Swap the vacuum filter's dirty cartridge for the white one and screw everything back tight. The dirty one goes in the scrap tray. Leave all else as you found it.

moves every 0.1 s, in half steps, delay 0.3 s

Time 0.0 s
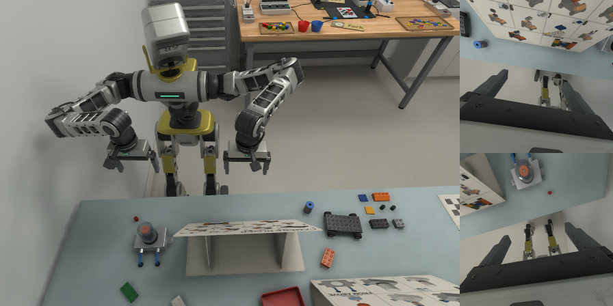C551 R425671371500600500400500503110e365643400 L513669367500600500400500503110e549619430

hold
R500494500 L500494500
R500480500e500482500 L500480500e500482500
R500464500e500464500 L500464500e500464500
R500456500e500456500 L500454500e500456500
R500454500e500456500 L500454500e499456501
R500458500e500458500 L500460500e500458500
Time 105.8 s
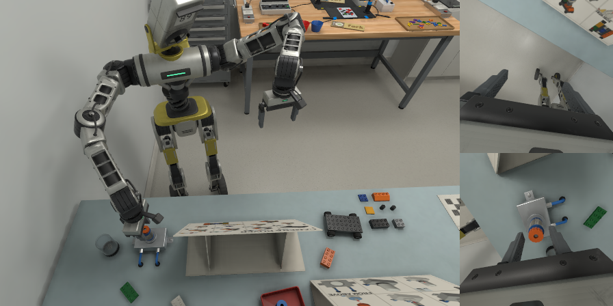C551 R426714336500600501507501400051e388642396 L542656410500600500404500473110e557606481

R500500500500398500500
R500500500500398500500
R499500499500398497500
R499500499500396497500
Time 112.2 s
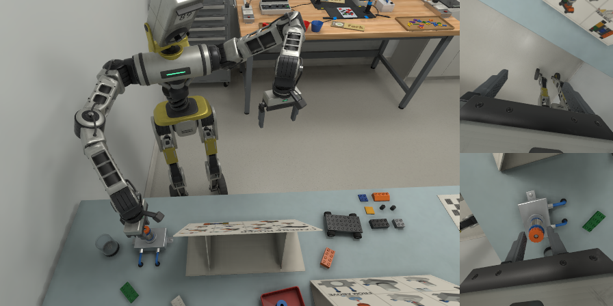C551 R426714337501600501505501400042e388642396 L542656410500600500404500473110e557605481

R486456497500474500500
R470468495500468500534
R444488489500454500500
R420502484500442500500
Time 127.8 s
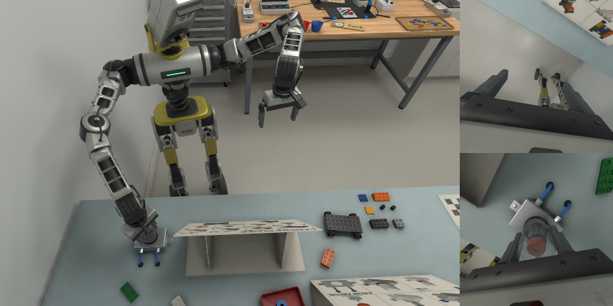C551 R426722337500600500440500420055e390647396 L542656411500600500404500473110e556605481

R499502501500412500500
R500500500500398500500
R501498499499396499500e499498499
R499500499499396499500
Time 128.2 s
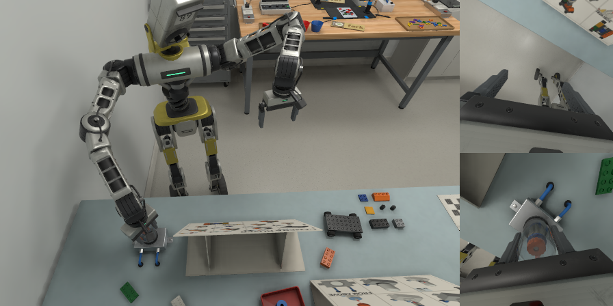C551 R426723337500600500449500414073e390647396 L542656410500600500404500473110e556605481

R499500499500398500500
R500500500500398500500
R503500500500396500500
R500500500500396500500
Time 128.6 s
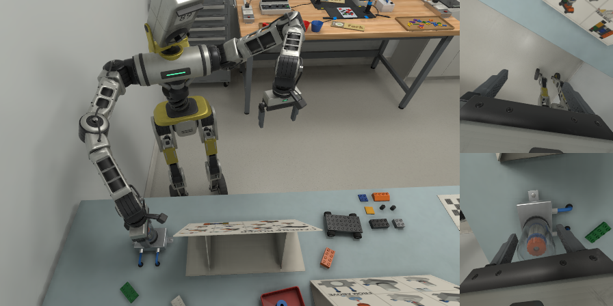C551 R426723337501600500526500403079e389647396 L542656410500600500404500473110e557605481

R500500500500396500500
R500500500500398500500
R500500500500398500500
R500500500499396499500
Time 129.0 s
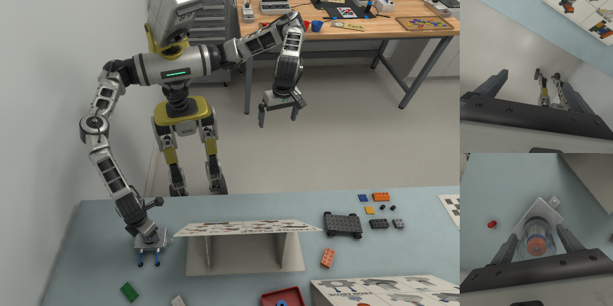C551 R426723337500600501587500451079e389648396 L542656410500600500404500473110e557605481

R500500500499396499500
R500500500500398500500
R500500500500398500500
R501500499500398500500
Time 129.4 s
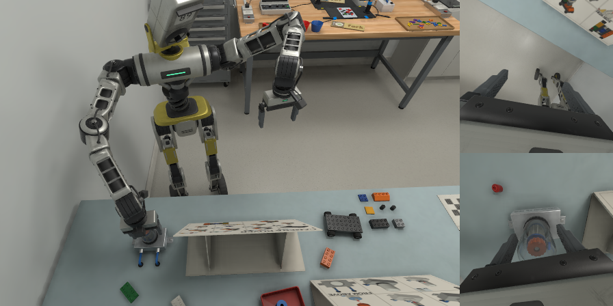C551 R426723337500600500596500527079e388649396 L542656410500600500404500473110e557605481

R500500500500398500500
R500502500500396500500
R499500501500396500500
R500500500500398500500
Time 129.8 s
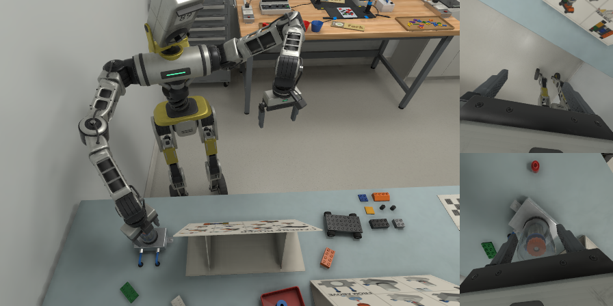C551 R426723337500600500549500587079e388650396 L542656410500600500404500473110e557605481

R500500500500412500463
R500500500500486500500e500496500
R500500500500564500500
R499500501500600500500
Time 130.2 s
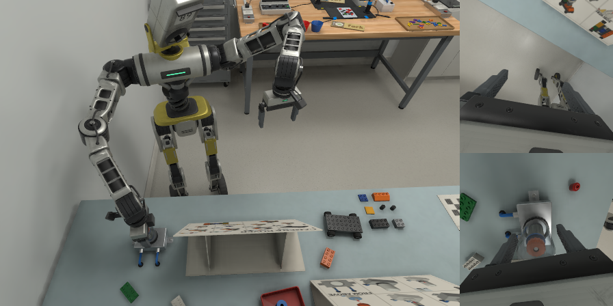C551 R426723337500600500472500596079e388651396 L542656410500600500404500473110e557605481

R499500501500606500500
R499500501500606500500
R500500500500606500500
R500500500500608500500
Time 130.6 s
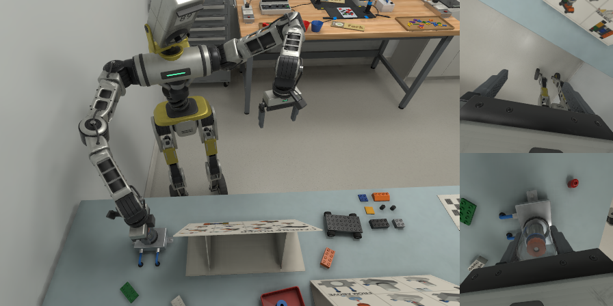C551 R426723337500600500498500600055e388650396 L542656410500600500404500473110e556605481

R499500501500606500500e501492499
R499500501500606500500
R499500501500606500500
R499500501500606500500
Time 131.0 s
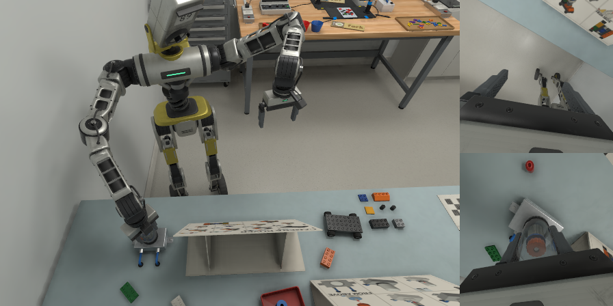C551 R426723337500600500572500570055e388650396 L542656410500600500404500473110e556605481

R499500501500606500500
R499500501500606500500
R500500500500604500500
R500500500500604500500
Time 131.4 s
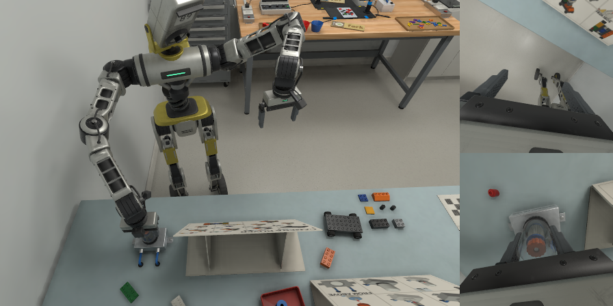C551 R426723337500600500600500496055e389649396 L542656410500600500404500473110e556605481

R500500500500604500500
R500500500500586500500e501492501
R500500500500572500500
R500500500500566500500
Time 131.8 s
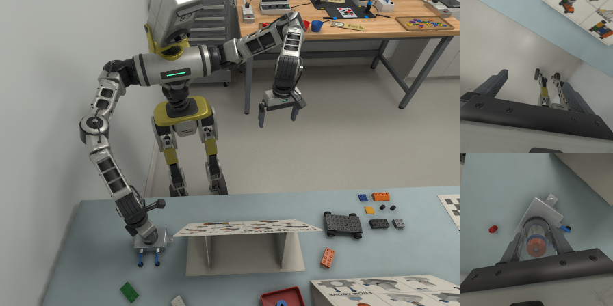C551 R426723337500600500567500426055e389648396 L542656410500600500404500473110e556605481

R497500500500558500500
R497500500500538500500
R497500500500518500500
hold
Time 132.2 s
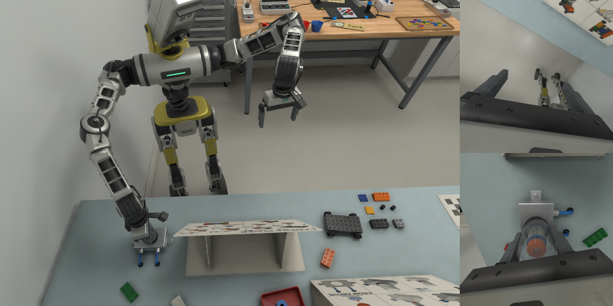C551 R426723337500600500521500402055e390647396 L542656410500600500404500473110e556605481

hold
R499500501500506500520
hold
hold
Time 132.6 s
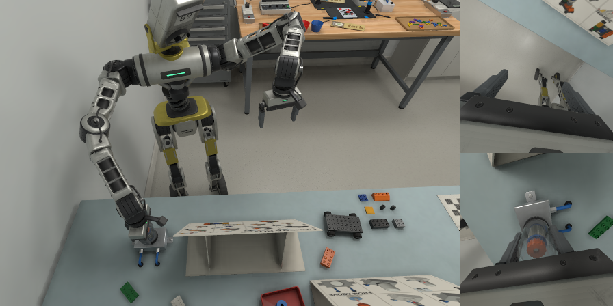C551 R426723337500600500506500400056e390647396 L542656410500600500404500473110e556605481

hold
R501488499
R501466499
R500442500
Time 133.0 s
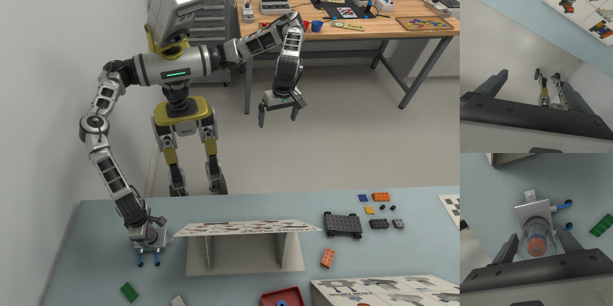C551 R426723337500600500504500400076e389647396 L542656410500600500404500473110e556605481

R500420500
R498416504
R497426511
R493440528
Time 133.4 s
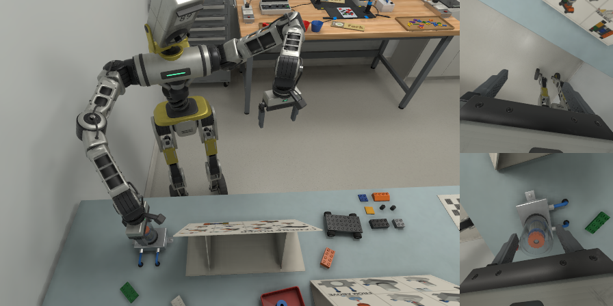C551 R426716337500600500504500400076e388643396 L542656410500600500404500473110e556605481

R488450546e447446516
R485454563500498500500e437448520
R484454572
R487460566
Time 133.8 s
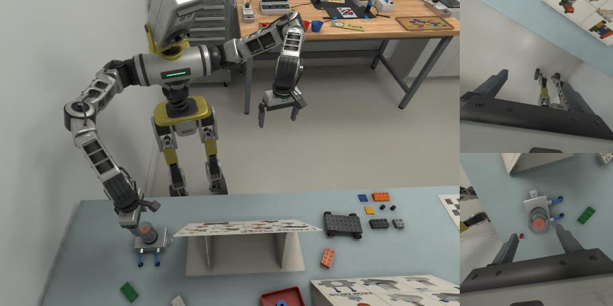C551 R425700340500600500504500400076e382633397 L542656410500600500404500473110e556605481

R491472552
R493484534
R497494514
hold
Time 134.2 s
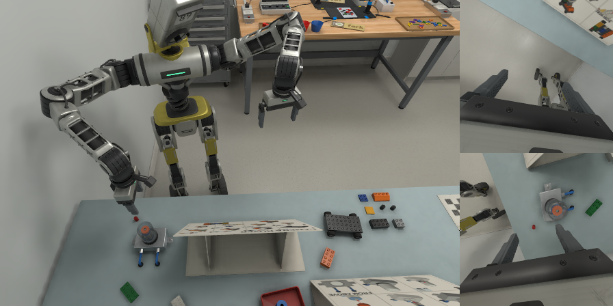C551 R422690354500600499504499400076e369623402 L542656411500600500404500473110e556605481

hold
hold
hold
hold
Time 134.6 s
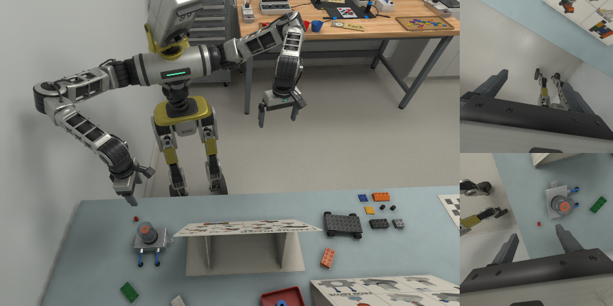C551 R421687358500600500504500400076e365621403 L542656410500600500404500473110e556605481

hold
hold
hold
hold
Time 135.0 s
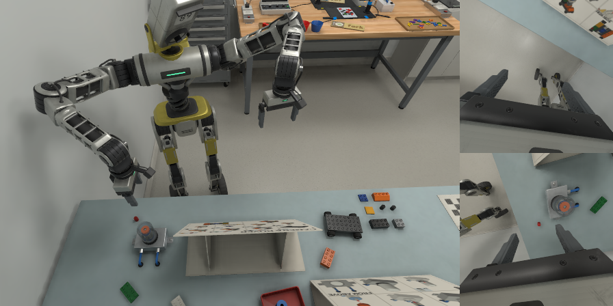C551 R421688358500600500504500400076e366621403 L542656410500600500404500473110e556605481

hold
hold
hold
hold
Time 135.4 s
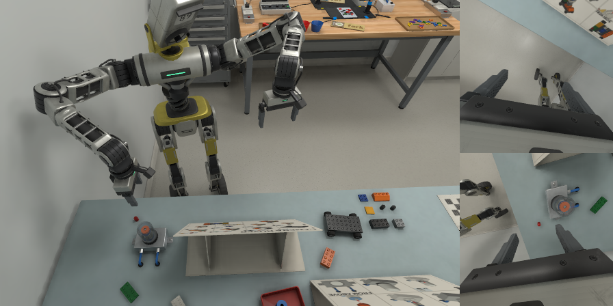C551 R421688358500600500505500400076e366621403 L542656410500600500404500473110e556605481

done
